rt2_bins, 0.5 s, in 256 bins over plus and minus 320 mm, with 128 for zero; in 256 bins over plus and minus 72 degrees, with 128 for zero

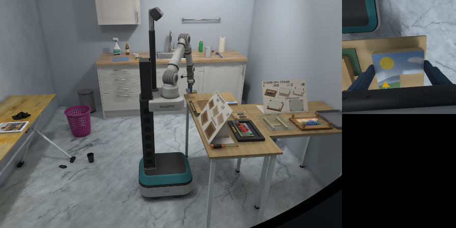R 306 421 875, 0 1 -100, -3 100 1, 99. Base. Camera -129 -2016 1802, 9 89 -44, 100 -10 0

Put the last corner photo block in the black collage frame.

0 153 96 134 128 128 87 49 128 128 128
